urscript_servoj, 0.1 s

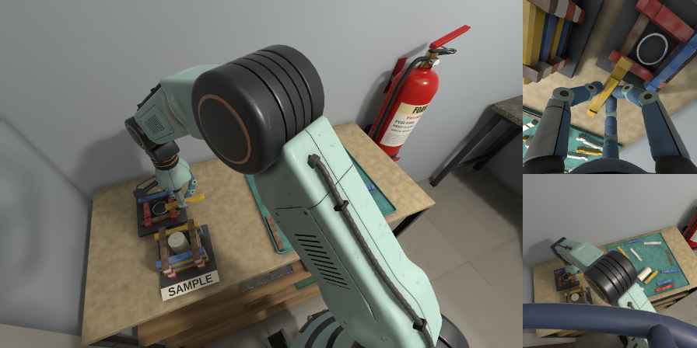R joints -27 34 86 -3 56 30, 472 253 962, -7 -1 -100, 100 -3 -7, 13, tips 0 -20 147, 8 8 145, -9 8 145. Torso joints 287. Base. Head -22 51. Camera 42 182 1533, 59 -23 -77, -37 -93 0
servoj([-0.4752, 0.6020, 1.5093, -0.0439, 0.9833, 0.5264])
rq_move(233)
set_thumb([0.000, -0.020, 0.147])
set_index([0.008, 0.008, 0.145])
set_middle([-0.009, 0.008, 0.145])
set_torso([0.287])
set_base([0.000, 0.000, 0.0000])
set_head([-0.3779, 0.8861])

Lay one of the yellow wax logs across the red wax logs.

servoj([-0.5448, 0.6714, 1.3927, -0.0395, 1.0337, 0.5781])
rq_move(255)
set_thumb([0.000, -0.012, 0.144])
set_index([0.006, 0.004, 0.143])
set_middle([-0.007, 0.003, 0.143])
set_base([0.000, 0.000, -0.0001])
set_head([-0.3769, 0.8848])
